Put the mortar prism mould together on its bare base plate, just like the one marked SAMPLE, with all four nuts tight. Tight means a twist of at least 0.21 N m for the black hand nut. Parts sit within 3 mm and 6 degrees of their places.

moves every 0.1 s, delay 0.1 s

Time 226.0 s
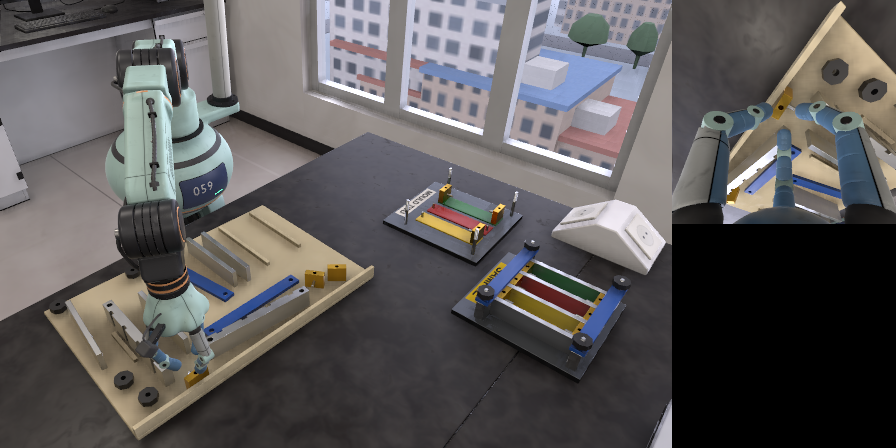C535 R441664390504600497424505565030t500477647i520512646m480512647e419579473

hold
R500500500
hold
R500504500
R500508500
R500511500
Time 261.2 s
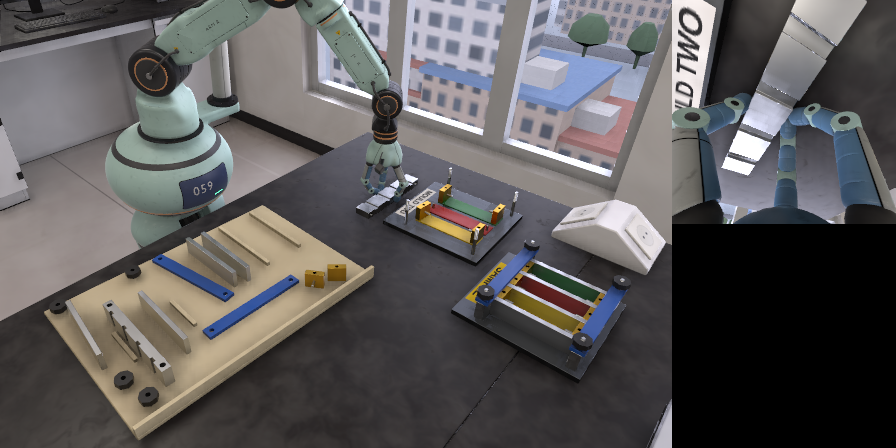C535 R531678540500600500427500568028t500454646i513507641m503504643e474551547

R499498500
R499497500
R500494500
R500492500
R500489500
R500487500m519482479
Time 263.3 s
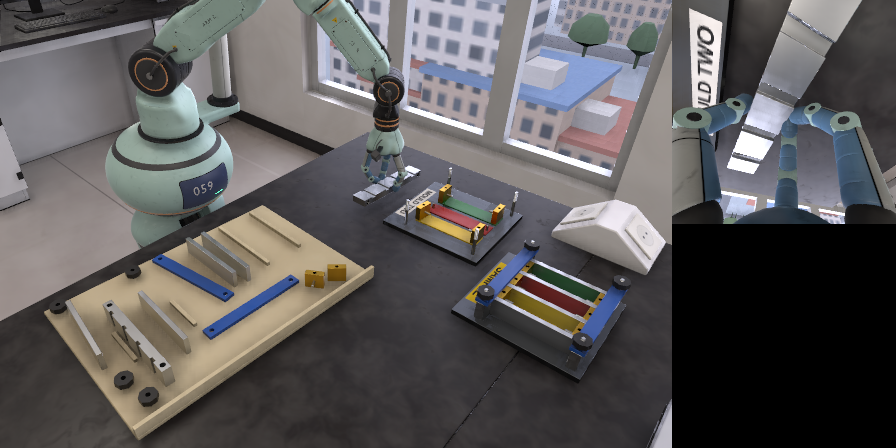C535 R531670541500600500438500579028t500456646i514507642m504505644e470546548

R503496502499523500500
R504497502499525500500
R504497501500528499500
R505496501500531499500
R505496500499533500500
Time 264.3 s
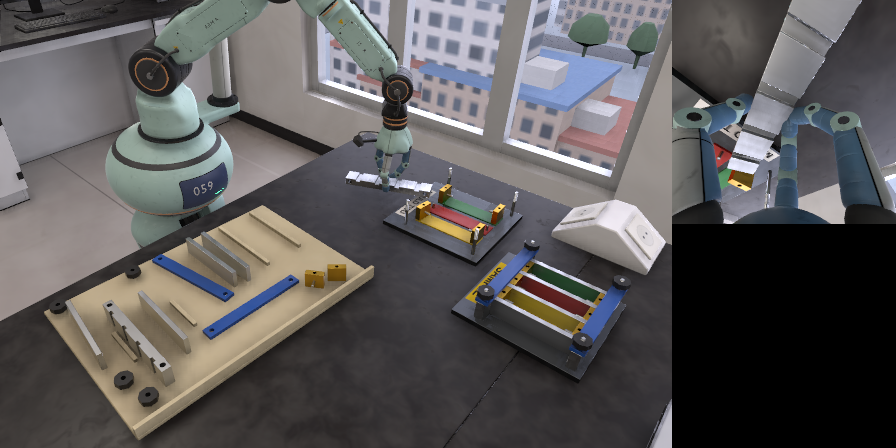C535 R537669541500600500545500589028t500456646i514507642m504505644e473549548

R504496495499539500500
R503497494500539500500
R502497494500538500500
R502496493500537499500
R503496492500536497500
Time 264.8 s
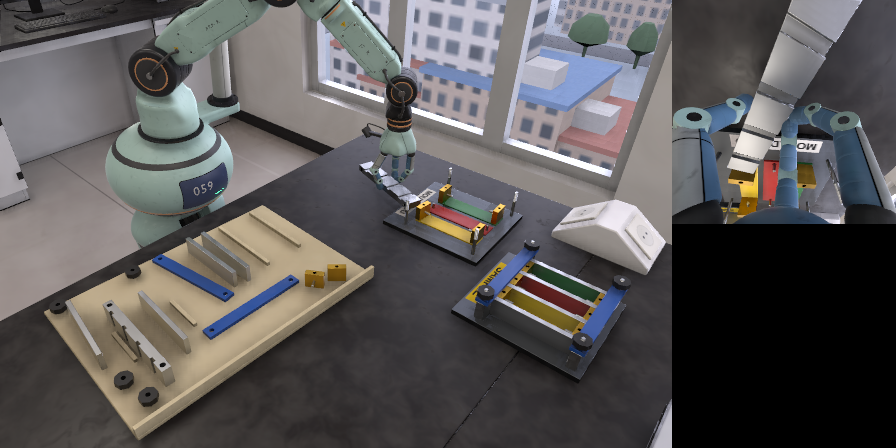C535 R539669538500600500593500536028t500456646i514507642m504505644e473551547

R503496492500534495500
R503496492500532494500
R502495492500530493500
R503495493498528492500
R504496493497525491500
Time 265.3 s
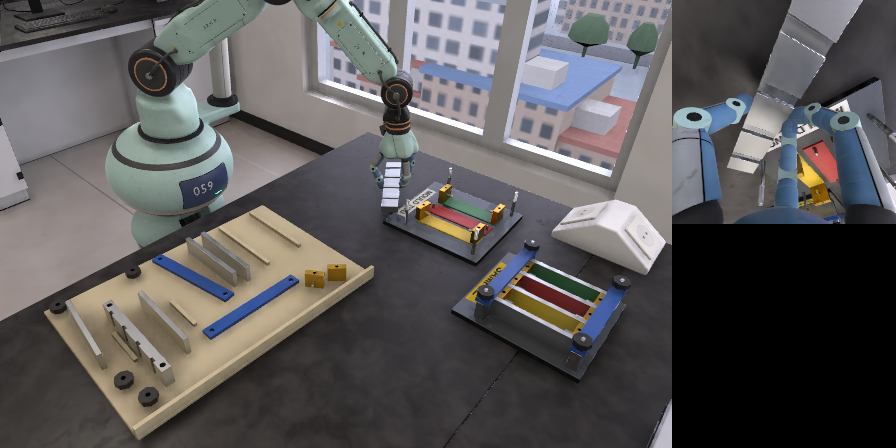C535 R541669534510599497596490474028t500456646i514507642m504505644e472549546

R504496494496522491500
R504496495495520491500
R504497495495517491500
R505499496494513492500
R505499497494509493500
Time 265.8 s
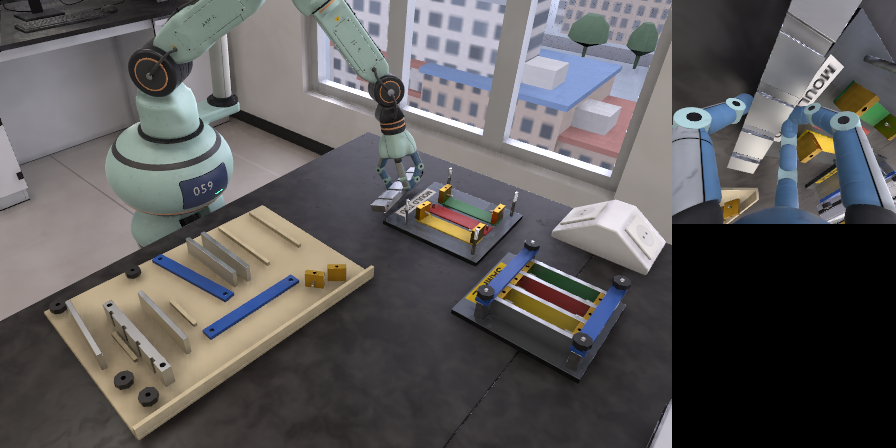C535 R544669529524596482574470440028t500455646i514507642m504505644e470546548

R504500498494506494500
R503500498495503494500
R503500498496501495500
R502499499497500496500
R501499500498500497500
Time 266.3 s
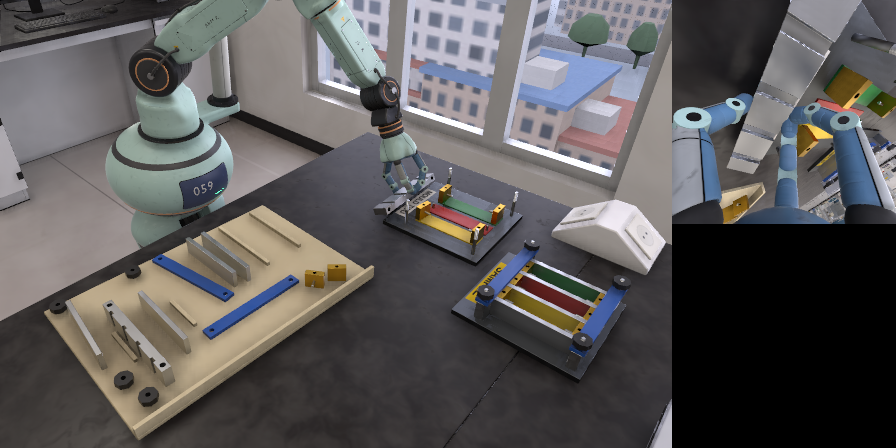C535 R548671527533590470564456437028t500455646i514507642m504505643e472548550

R500498500499500498500
hold
hold
hold
hold
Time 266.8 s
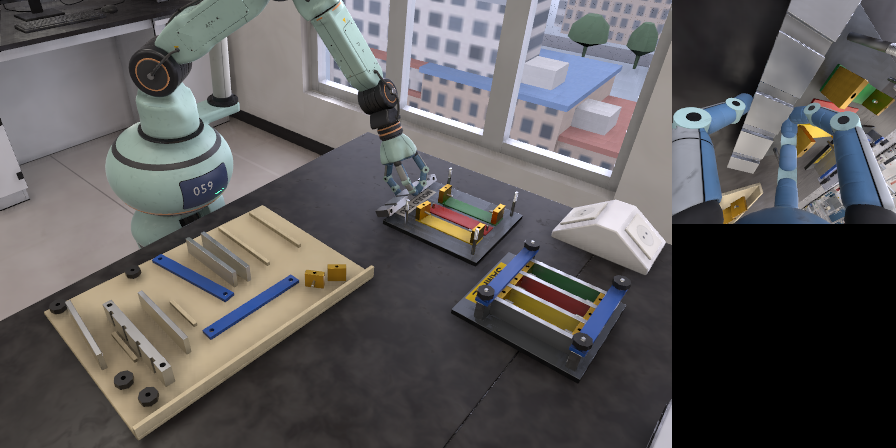C535 R548671527536588468562452438028t500455646i514506641m504505643e472548551

R498497501
R497497501
hold
hold
hold
R500498499500501500500
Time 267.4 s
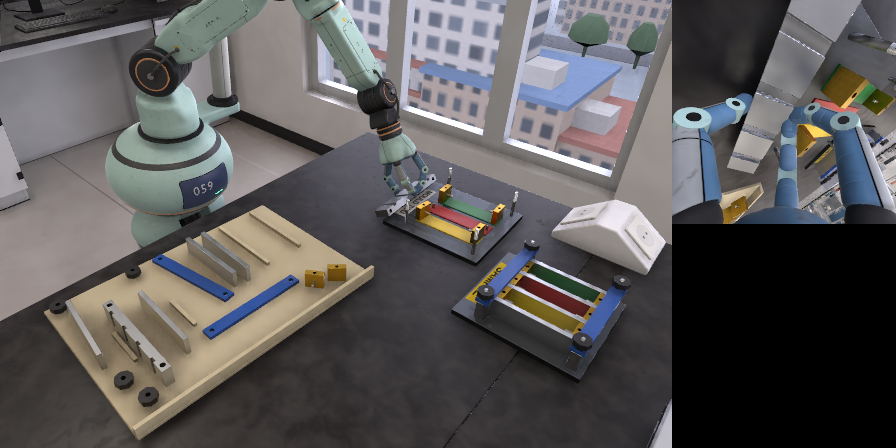C535 R548671527536588468562452438028t500455646i514506641m504505643e472548551

R501498498
R500499499500501500500m519482480
R499500500
R498500501
R499499500
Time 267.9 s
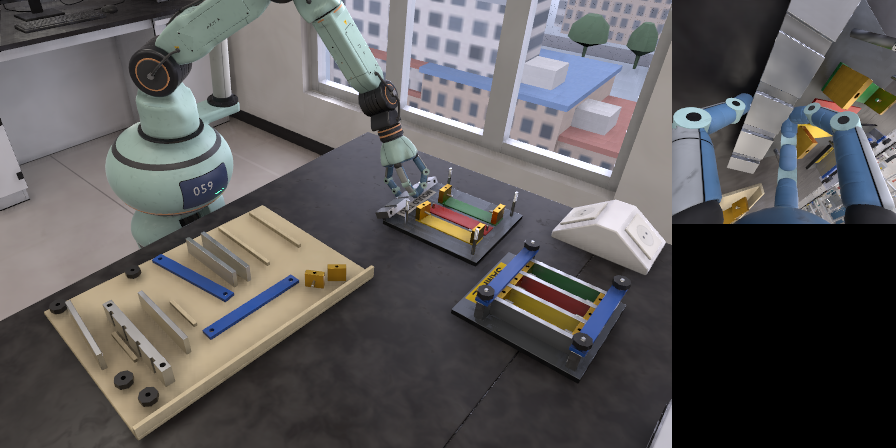C535 R549672526535587467561451437028t500455646i514506641m504505643e473549551

hold
hold
R499502500500500500500t500513498i492496496m510490491
Rt500501500i499500500m501500500
R499502500500500500500t500498500i502501500m498501500
Rt500495500i503501500m496501500
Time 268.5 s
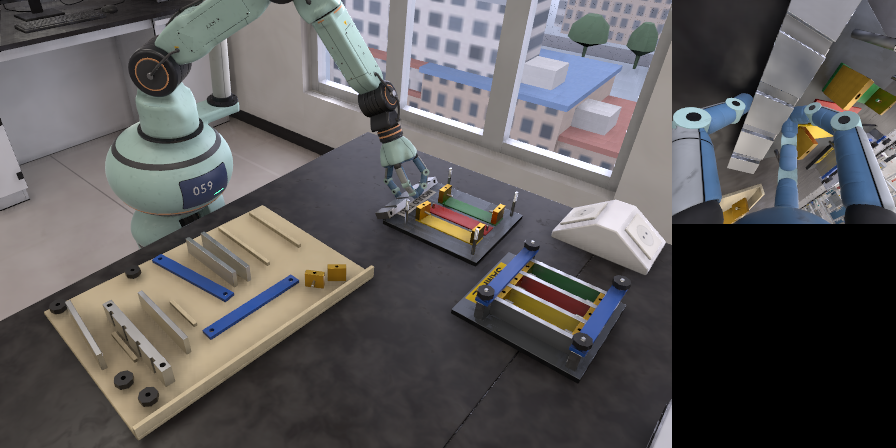C535 R549672526536587467561451437030t500455646i515507642m504506644e473550551

R498502501t500489500i513508501m483506500
R497502502t500479500i520513503m464516500
R497502502t500477500i520513504m458518501
R496502503t500476500m470513502
R496500503t500476498i507505501m485505501
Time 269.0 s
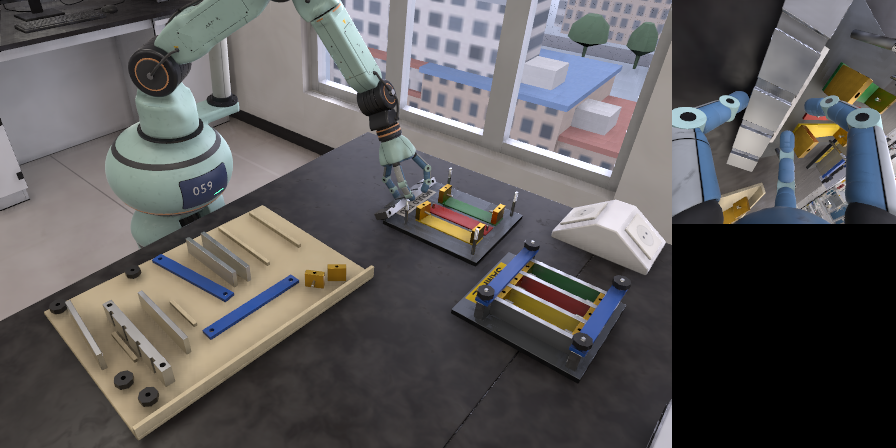C535 R548672527536587467561451437065t500449646i533518645m474519645e473549551

R497498502t500477497m496501501
R499496501t500480497
R501494500
Rt500494499
R501498500t500510501
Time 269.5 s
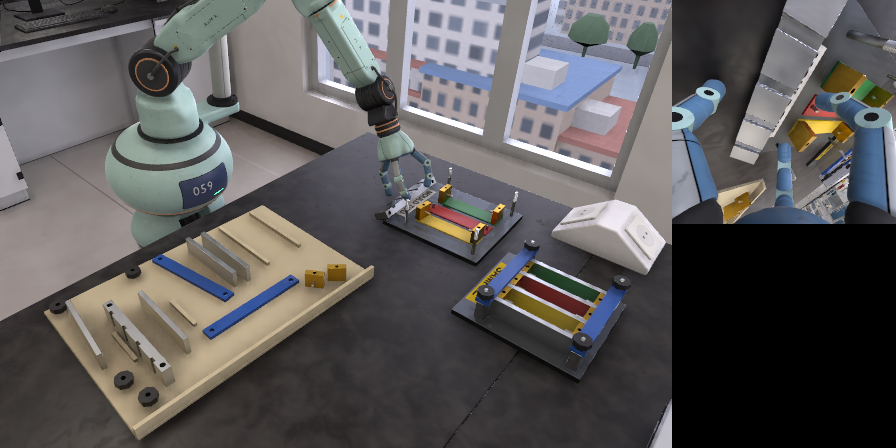C535 R547669527536587467561451437097t500424644i540523646m459524646e471546552

Rt500518502
Rt500520502
Rt500516501
Rt500512500
Rt500509500
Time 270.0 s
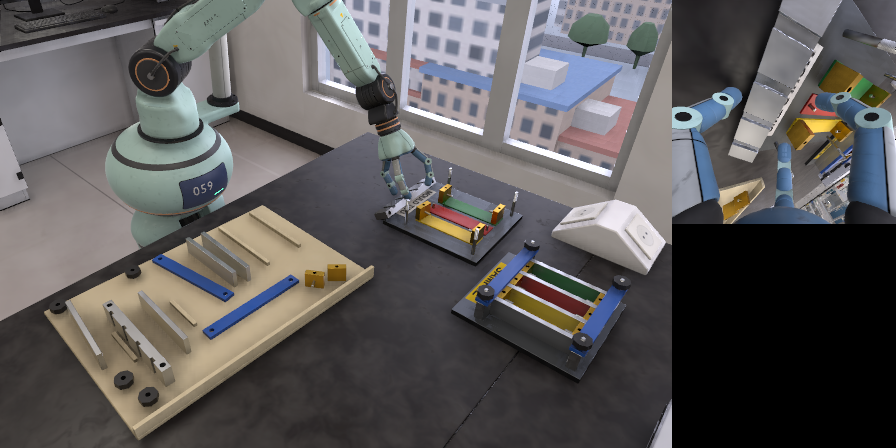C535 R547668527536587467561451438084t500444647i540523646m459524647e471546552

R501500499
hold
hold
hold
R501501499
R502501499
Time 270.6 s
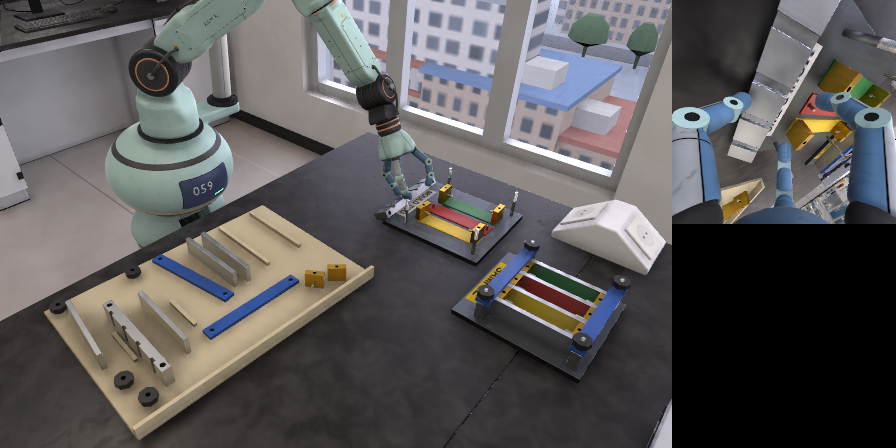C535 R547668527536587467561451437078t500453647i540523646m459524647e471546551

R502502499
R501503499
R500504499
R500505499
R501506499
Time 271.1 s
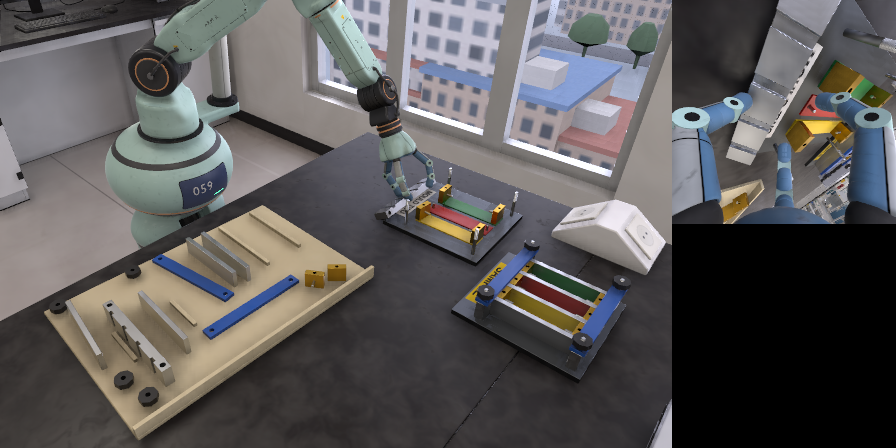C535 R548669527536587467561451437077t500454646i540523646m459524647e472547551

R501506499
R502507498t500497501
R502507498
R503508497t500494502
Rt500493502
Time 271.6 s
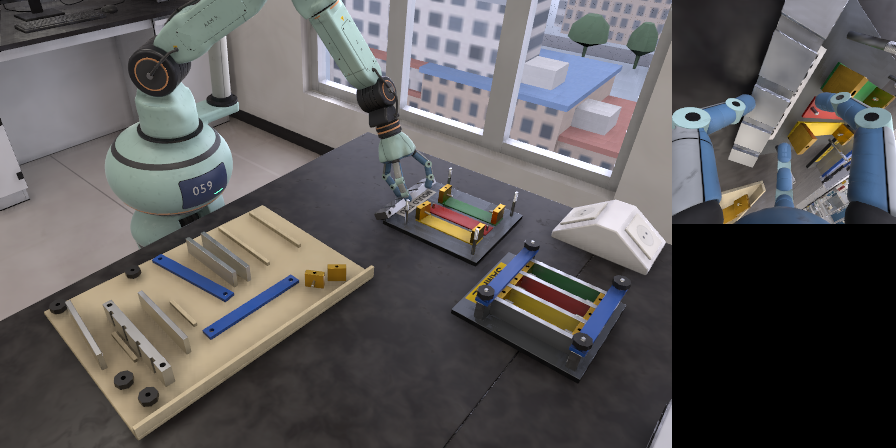C535 R547670527535588468561452437075t500457645i540523646m459524647e472548551

R504508497t500492502
R504509497t500491503
R503508497t500489503
R502507498t500488503
R500506500t500486503
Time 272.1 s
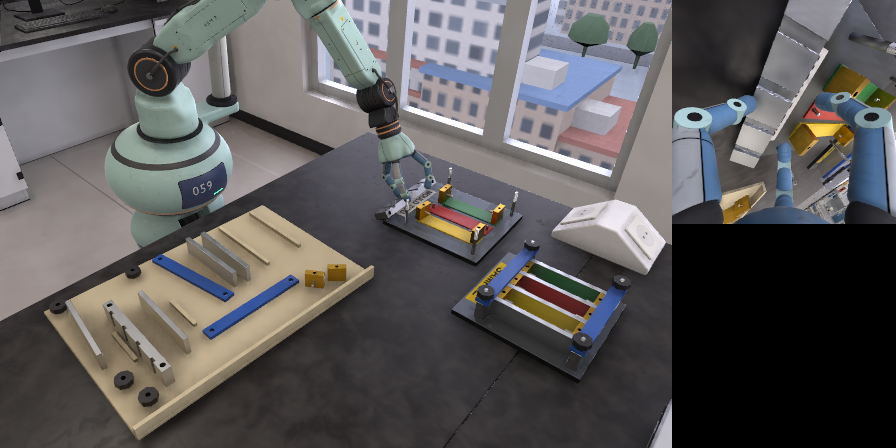C535 R547670528535588468561453437074t500459645i540523646m459524647e472548551

R498504501t500485502
R499498501t500494500
R498493502t500500499
R499494502t500505499
Rt500506499
